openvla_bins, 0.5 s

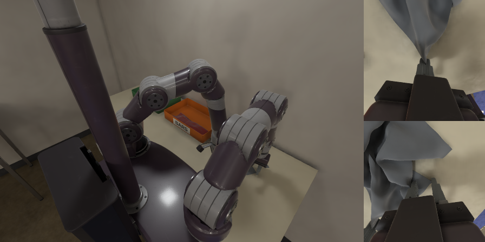R 360 245 871, 3 78 62, 84 32 -44, 37. L 168 213 871, 2 78 62, 6 62 -78, 2. Base. Camera 760, -3 -78 -62

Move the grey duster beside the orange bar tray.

128 131 131 128 128 128 104 128 128 128 128 128 128 0 128 128 128
